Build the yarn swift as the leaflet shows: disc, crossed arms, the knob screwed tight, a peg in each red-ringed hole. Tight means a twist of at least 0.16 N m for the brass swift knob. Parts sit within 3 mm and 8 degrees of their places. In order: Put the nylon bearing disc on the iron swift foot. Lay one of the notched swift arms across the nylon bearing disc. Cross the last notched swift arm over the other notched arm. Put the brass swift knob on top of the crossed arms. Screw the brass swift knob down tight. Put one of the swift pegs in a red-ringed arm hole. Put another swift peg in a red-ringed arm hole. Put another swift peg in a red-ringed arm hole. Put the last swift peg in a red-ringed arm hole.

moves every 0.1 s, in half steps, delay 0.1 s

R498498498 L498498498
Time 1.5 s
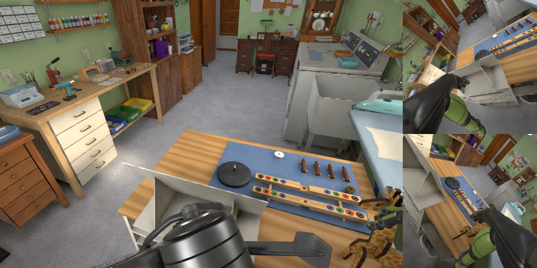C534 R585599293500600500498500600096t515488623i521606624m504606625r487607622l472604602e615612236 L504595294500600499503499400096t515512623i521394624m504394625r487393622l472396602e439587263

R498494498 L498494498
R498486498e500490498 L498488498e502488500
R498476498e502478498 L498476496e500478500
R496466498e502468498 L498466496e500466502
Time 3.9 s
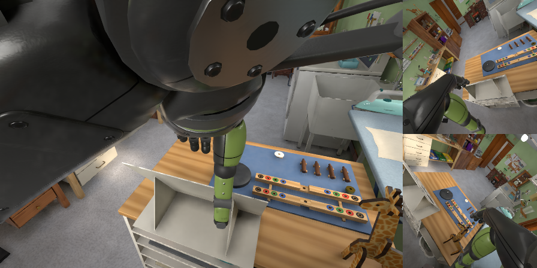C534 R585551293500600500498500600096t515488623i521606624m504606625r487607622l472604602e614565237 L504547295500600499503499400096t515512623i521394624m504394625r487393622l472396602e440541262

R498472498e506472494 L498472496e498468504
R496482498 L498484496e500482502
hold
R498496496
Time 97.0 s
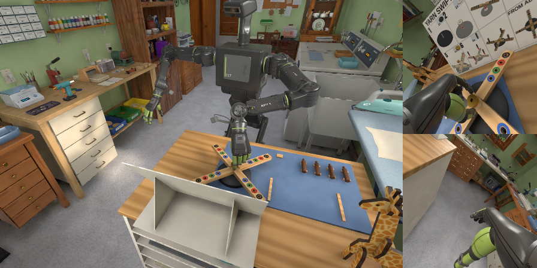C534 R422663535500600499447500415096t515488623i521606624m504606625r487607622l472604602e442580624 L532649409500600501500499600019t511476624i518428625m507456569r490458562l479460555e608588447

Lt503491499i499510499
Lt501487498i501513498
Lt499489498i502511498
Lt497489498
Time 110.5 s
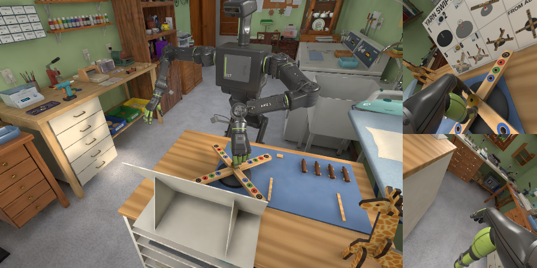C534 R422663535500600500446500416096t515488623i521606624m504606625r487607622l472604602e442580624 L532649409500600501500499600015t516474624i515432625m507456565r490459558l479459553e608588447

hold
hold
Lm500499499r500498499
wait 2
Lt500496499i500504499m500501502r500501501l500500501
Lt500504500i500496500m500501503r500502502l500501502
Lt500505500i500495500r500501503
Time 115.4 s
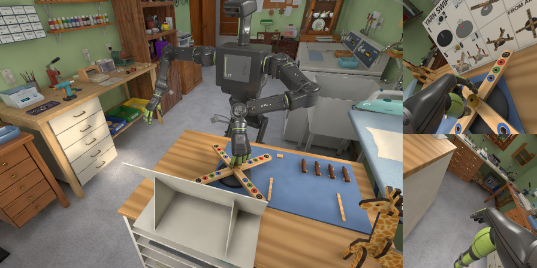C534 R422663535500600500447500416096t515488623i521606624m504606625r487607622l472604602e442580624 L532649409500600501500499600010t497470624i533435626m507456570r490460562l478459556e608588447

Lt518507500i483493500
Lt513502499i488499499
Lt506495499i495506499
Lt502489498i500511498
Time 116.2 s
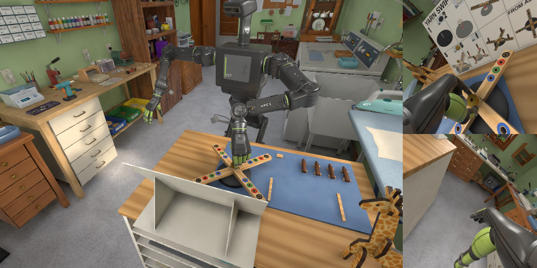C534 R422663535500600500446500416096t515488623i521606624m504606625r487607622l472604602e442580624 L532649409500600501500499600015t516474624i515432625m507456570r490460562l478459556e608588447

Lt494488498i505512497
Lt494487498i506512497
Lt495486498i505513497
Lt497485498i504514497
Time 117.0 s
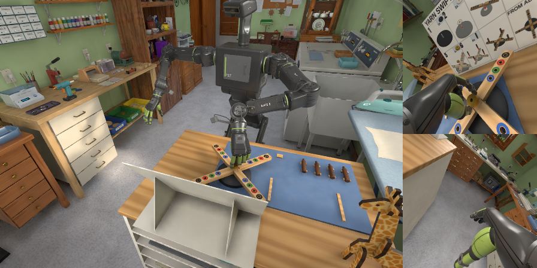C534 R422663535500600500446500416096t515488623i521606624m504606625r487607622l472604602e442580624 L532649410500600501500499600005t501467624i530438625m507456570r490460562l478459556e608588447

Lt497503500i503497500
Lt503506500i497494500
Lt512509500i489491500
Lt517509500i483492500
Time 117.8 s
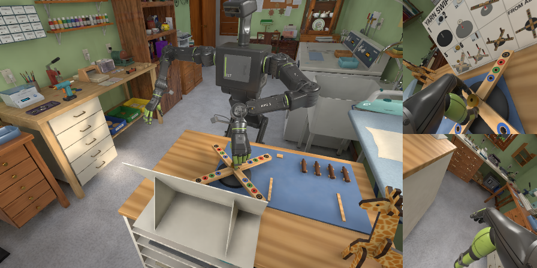C534 R422663535500600500446500416096t515488623i521606624m504606625r487607622l472604602e442580624 L532649409500600501500499600018t517476624i515430625m507456570r490460562l478459556e608588447

Lt498489498i502511498
Lt497490498i502511498
Lt496490498i503511498
Lt495489498i504511497
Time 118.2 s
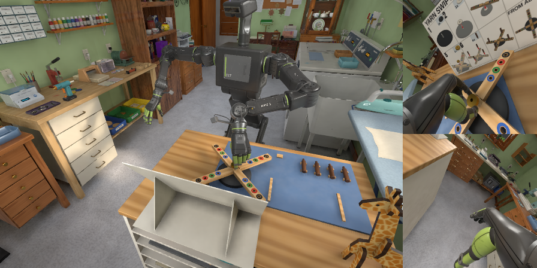C534 R422663535500600500446500416096t515488623i521606624m504606625r487607622l472604602e442580624 L532649409500600500500500600015t515474624i515432625m507456570r490460562l478459556e608588447

Lt495488498i506512497
Lt495486498i506513497
Lt496485498i505513497
Lt497485498i503514497
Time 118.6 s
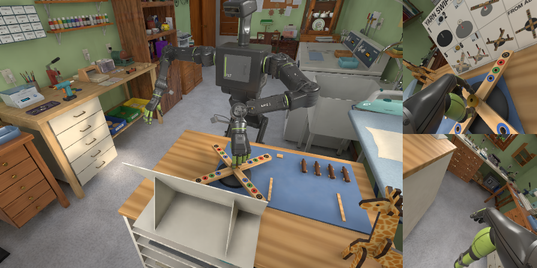C534 R422663535500600500446500416096t515488623i521606624m504606625r487607622l472604602e442580624 L532649409500600501500499600011t506471624i524434626m507456570r490460562l478459556e608588447

Lt499486498
Lt496497500i503503500
Lt496501500i504500500
Lt496502500i504498500
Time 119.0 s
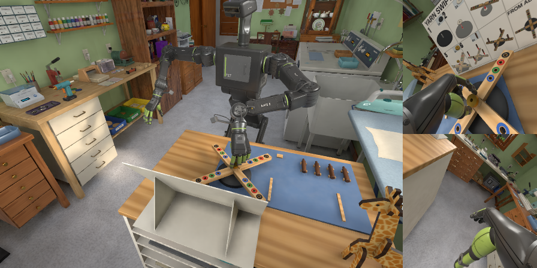C534 R422663535500600500446500416096t515488623i521606624m504606625r487607622l472604602e442580624 L532649410500600501500499600006t499467624i531438626m507456570r490460562l478459556e608588447

Lt500505500i500496500
Lt508508500i492492500
Lt516509500i485492500
Lt517507500i483494500
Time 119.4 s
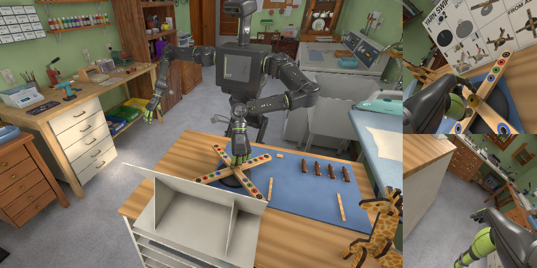C534 R422663535500600500447500416096t515488623i521606624m504606625r487607622l472604602e442580624 L532649409500600501500499600015t503473624i528431626m507456570r490460562l478459556e608588447

Lt512501499i490500499
Lt505494499i496507499
Lt501488498i500512498
Lt500488498i501512498
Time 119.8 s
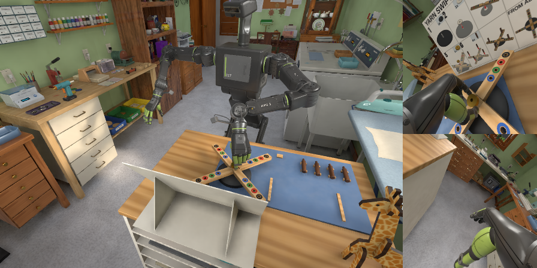C534 R422663535500600500446500416096t515488623i521606624m504606625r487607622l472604602e442580624 L532649409500600501500499600017t517475624i515431625m507456570r490460562l478459556e608588447

Lt498490498i502511498
Lt497490498i503511498
L502500500t495489498i504511498
Lt494488498i505512497
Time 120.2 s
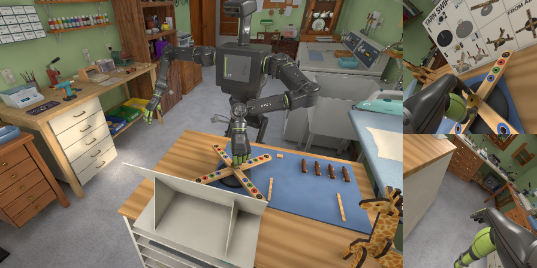C534 R422663535500600500446500416096t515488623i521606624m504606625r487607622l472604602e442580624 L532649409500600500500500600015t515474624i516432625m507456570r490460562l478459556e608588447

Lt494487498i506512497
Lt496486498i506513497
Lt497485498i504514497
Lt499485498i502514497
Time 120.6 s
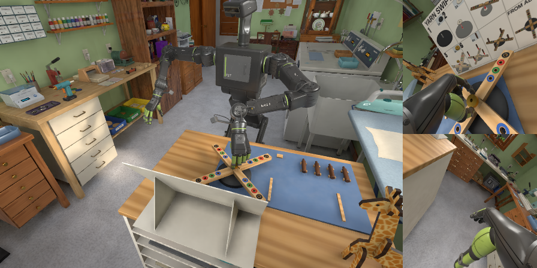C534 R422663535500600500446500416096t515488623i521606624m504606625r487607622l472604602e442580624 L532649409500600500500500600011t506471624i525434625m507456570r490460562l478459556e608588447

hold
Lt496499500i503501500
Lt495502500i504497500
Lt497504500i502496500
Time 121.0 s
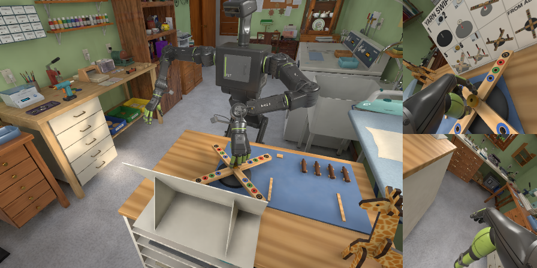C534 R422663535500600500446500416096t515488623i521606624m504606625r487607622l472604602e442580624 L532650409500600501500499600005t498467624i532439625m507456570r490460562l478459556e608588447

Lt505507500i496493500
Lt513509500i487492500
Lt518508500i483493500
Lt515503500i487498500
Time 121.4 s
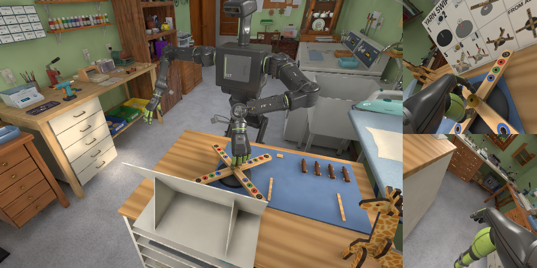C534 R422663535500600500447500415096t515488623i521606624m504606625r487607622l472604602e442580624 L532650409500600501500499600017t506475624i524430625m507456570r490460562l478459556e608588447

Lt508497499i494504499
Lt503490499i499510499
Lt500488498i501512498
Lt498489498i502511498
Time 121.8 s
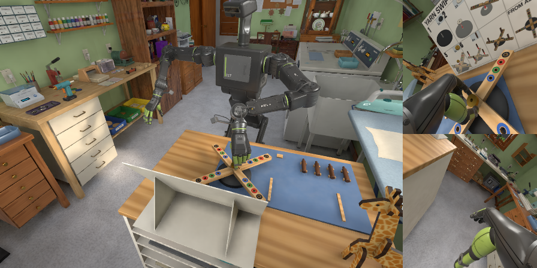C534 R422663535500600500446500416096t515488623i521606624m504606625r487607622l472604602e442580624 L532650409500600501500499600016t517474624i515432625m507456570r490460562l478459556e608588447

Lt497490498
Lt496489498i504511498
Lt495488498i505511498
Lt495487498i506512497
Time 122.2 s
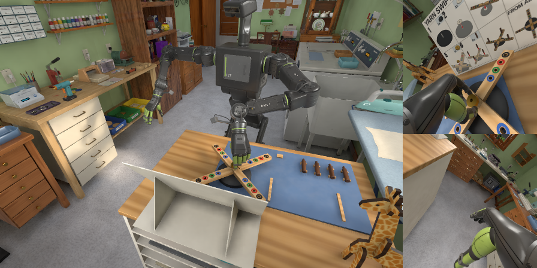C534 R422663535500600500446500416096t515488623i521606624m504606625r487607622l472604602e442580624 L532650409500600500500500600015t513474624i517432626m507456570r490460562l478459556e608588447

Lt495486498i505513497
Lt496485498i504514497
Lt498485498i502514497
Lt500486498i500513497
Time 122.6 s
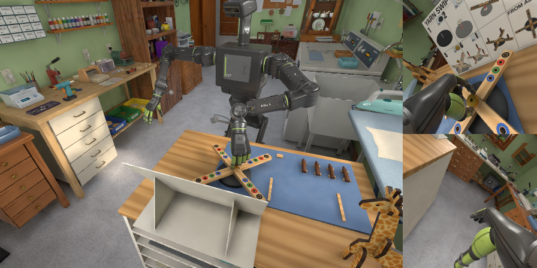C534 R422663535500600500446500416096t515488623i521606624m504606625r487607622l472604602e442580624 L532650409500600501500499600010t505471624i526435626m507456570r490460562l478459556e608588447

Lt496498500i503502500
Lt495501500i504499500
Lt496502500i503497500
Lt501505500i498494500
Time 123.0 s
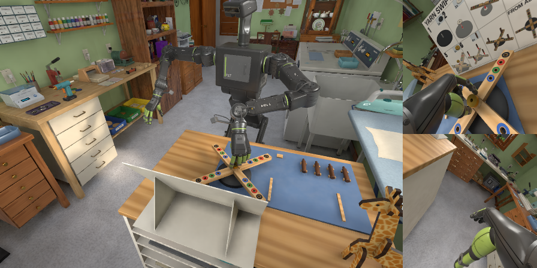C534 R422663535500600500446500416096t515488623i521606624m504606625r487607622l472604602e442580624 L532650409500600501500499600006t498468624i532438626m507456570r490460562l478459556e608588447

Lt510508500i491492500
Lt517509500i484492500
Lt517506500i485495500
Lt511500499i491501499
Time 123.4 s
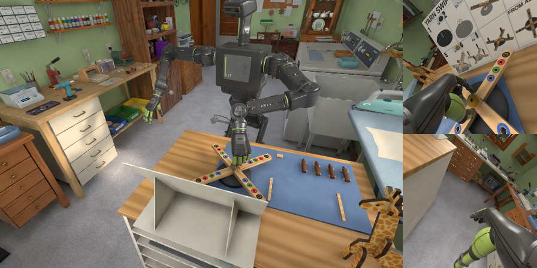C534 R422663535500600499447500415096t515488623i521606624m504606625r487607622l472604602e442580624 L532650409500600501500499600020t510477624i520428626m507456570r490460562l478459556e608588447

Lt504493499i497508499
Lt501488498i501513498
Lt498489498i502512498
Lt497489498
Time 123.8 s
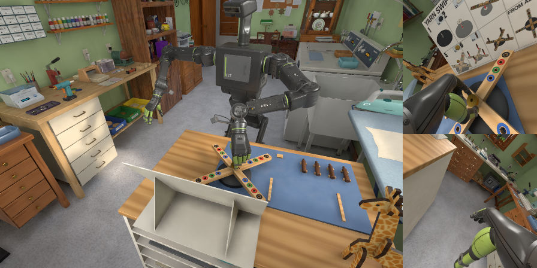C534 R422663535500600500446500416096t515488623i521606624m504606625r487607622l472604602e442580624 L532650409500600501500499600015t517474624i515432625m507456570r490460562l478459556e608588447

Lt496489498i503511498
Lt495489497i504511497
Lt495488497i505512497
Lt495487498i506513497
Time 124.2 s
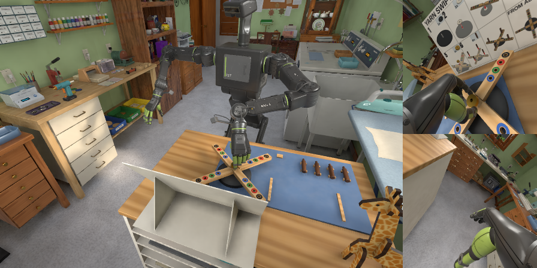C534 R422663535500600500446500416096t515488623i521606624m504606625r487607622l472604602e442580624 L532650409500600500500500600015t513474624i517432626m507456570r490460562l478459556e608588447

Lt496485498i505513497
Lt497485498i503513497
Lt499485498i501513497
Lt496497500i504503500
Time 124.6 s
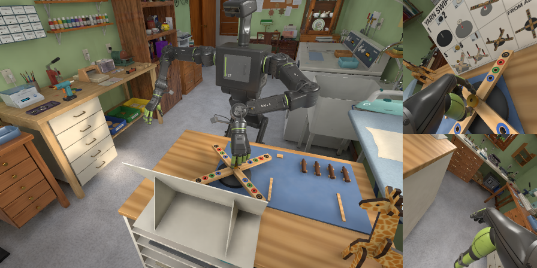C534 R422663535500600500446500416096t515488623i521606624m504606625r487607622l472604602e442580624 L532650410500600501500499600008t502469624i528437625m507456570r490460562l478459556e608588447

Lt496500500i504500500
Lt495502500i504498500
Lt499504500i501496500
Lt506507500i494493500
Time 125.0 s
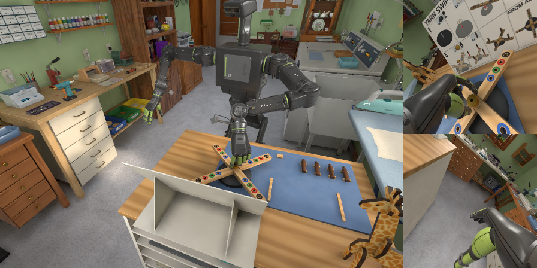C534 R422663535500600500446500416096t515488623i521606624m504606625r487607622l472604602e442580624 L532650409500600501500499600008t497469624i534437625m507456570r490460562l478459556e608588447

Lt515509500i486492500
Lt518507500i483494500
Lt513502500i488499500
Lt506495499i495505499
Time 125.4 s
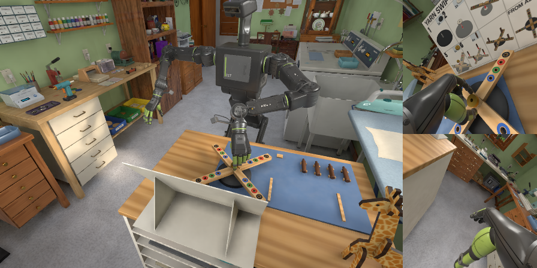C534 R422663535500600500447500416096t515488623i521606624m504606625r487607622l472604602e442580624 L532650409500600501500499600020t511477624i520428626m507456570r490460562l478459556e608588447

Lt502489498i500511498
Lt500487498i501512498
Lt498489498
Lt497490498i502511498
Lt496489497i504511497
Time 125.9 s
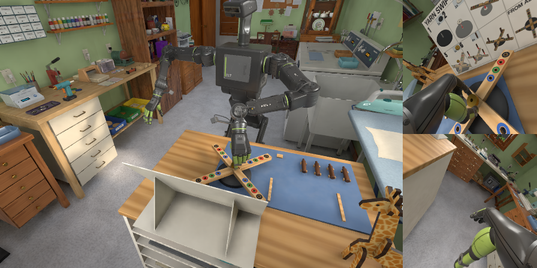C534 R422663535500600500446500416096t515488623i521606624m504606625r487607622l472604602e442580624 L532650409500600501500499600015t516474624i515432625m507456570r490460562l478459556e608588447

Lt495488497i506512497
Lt494487498i506512497
Lt495486498i506513497
Lt496485498i504514497
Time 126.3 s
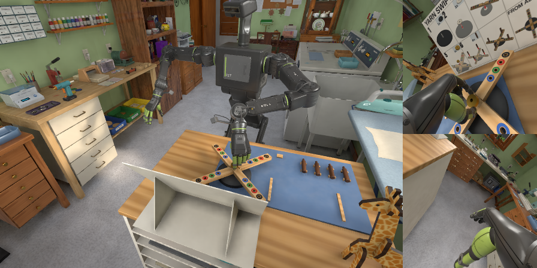C534 R422663535500600500446500416096t515488623i521606624m504606625r487607622l472604602e442580624 L532650409500600501500499600014t511474624i520432625m507456570r490460562l478459556e608588447

Lt498485498i502514497
hold
Lt496498500i503501500
Lt495502500i504498500
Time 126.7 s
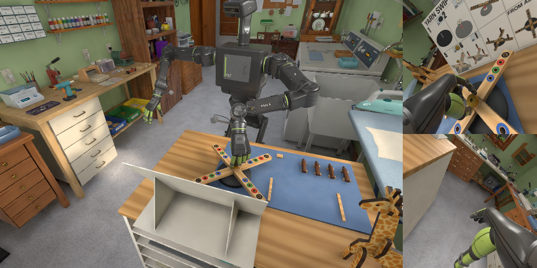C534 R422663535500600500446500416096t515488623i521606624m504606625r487607622l472604602e442580624 L532650409500600501500499600006t501468624i529438625m507456570r490460562l478459556e608588447

Li503497500
Lt503506500i497494500
Lt512509500i489492500
Lt518509500i483493500
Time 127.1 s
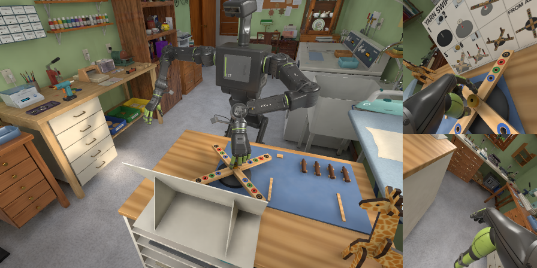C534 R422663535500600500447500416096t515488623i521606624m504606625r487607622l472604602e442580624 L532650409500600501500499600010t497470624i532435625m507456570r490460562l478459556e608588447

Lt516504500i486497500
Lt509498499i493503499
Lt504491499i499509499
Lt501488498i501512498
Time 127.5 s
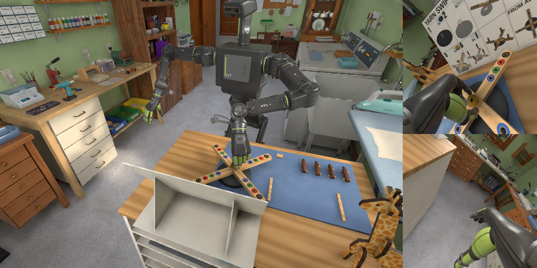C534 R422663535500600500447500416096t515488623i521606624m504606625r487607622l472604602e442580624 L532650409500600501500499600020t516477624i515428625m507456570r490460562l478459556e608588447

Lt498489498i502511498
Lt497490498i502511498
Lt496489498i503511498
Lt495489498i504511498
Lt495487498i506512497
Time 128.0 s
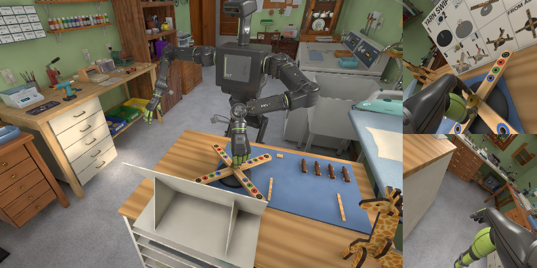C534 R422663535500600500446500416096t515488623i521606624m504606625r487607622l472604602e442580624 L532650409500600500500500600015t515474624i516432625m507456570r490460562l478459556e608588447

Lt495486498i506513497
Lt495485498i504514497
Lt497485498i502514497
Lt499485498i500514497
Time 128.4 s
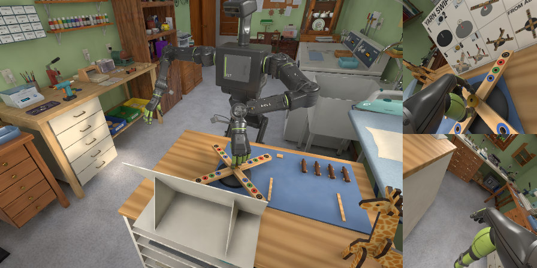C534 R422663535500600500446500416096t515488623i521606624m504606625r487607622l472604602e442580624 L532650409500600501500499600011t505471624i526435626m507456570r490460562l478459556e608588447

L504500500t496497500i503503500
Lt496500500i505500500
Lt496502500i504498500
Lt500505500i500495500
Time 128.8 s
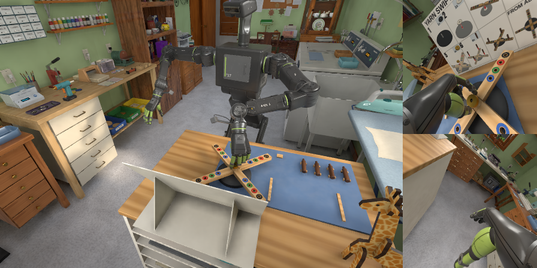C534 R422663535500600500446500416096t515488623i521606624m504606625r487607622l472604602e442580624 L532650409500600500500500600006t498468624i532438626m507456570r490460562l478459556e608588447

Lt508508500i492492500
Lt516509500i485492500
Lt518506500i484494500
Lt512501499i489500499
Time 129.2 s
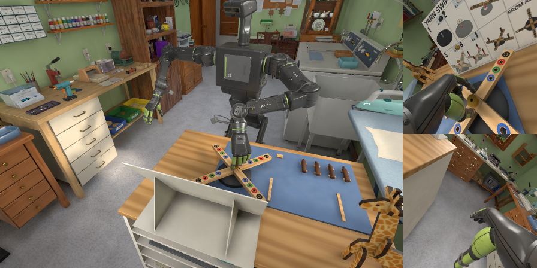C534 R422663535500600499447500415096t515488623i521606624m504606625r487607622l472604602e442580624 L532650409500600501500499600017t505475625i525430626m507456570r490460562l478459556e608588447

Lt505494499i496507499
Lt501489498i500512498
Lt501488498i502512498
Lt498489498
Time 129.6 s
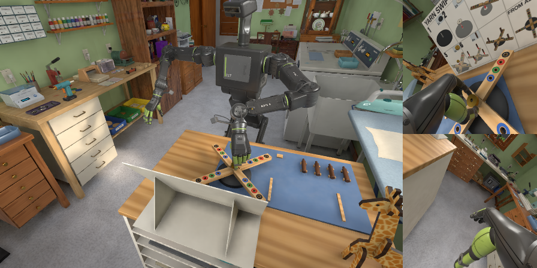C534 R422663535500600500446500416096t515488623i521606624m504606625r487607622l472604602e442580624 L532650409500600501500499600015t517474624i515432625m507456570r490460562l478459556e608588447

Lt497489498i503511498
Lt495489498i504511498
Lt494488498i505512497
Lt494487498i506513497
Lt495485498i505513497
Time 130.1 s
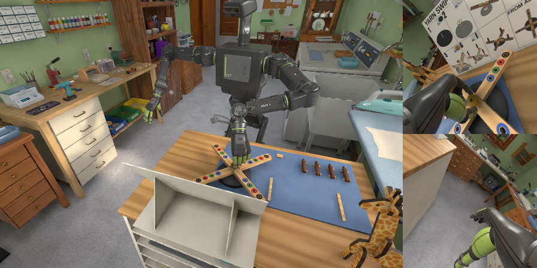C534 R422663535500600500446500416096t515488623i521606624m504606625r487607622l472604602e442580624 L532650409500600500500500600015t513474624i518432626m507456570r490460562l478459556e608588447

Lt497485498i504514497
Lt499485498i502514497
Lt501486498
Lt496499500i503501500
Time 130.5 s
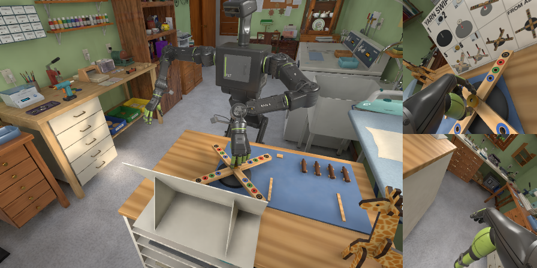C534 R422663535500600500446500416096t515488623i521606624m504606625r487607622l472604602e442580624 L532650409500600501500499600008t502469624i528437626m507456570r490460562l478459556e608588447

Lt495502500i504497500
Lt498504500i502496500
Lt504507500i495493500
Lt513509500i487491500
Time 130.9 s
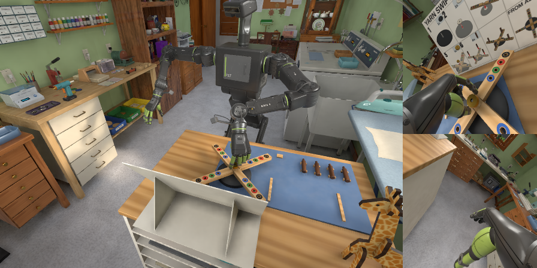C534 R422663535500600500446500416096t515488623i521606624m504606625r487607622l472604602e442580624 L532650409500600501500499600008t496469624i534436625m507456570r490460562l478459556e608588447

Lt518508500i483493500
L502498502t515503500i487498500
Lt508497499i494504499
Lt502490498i499510498
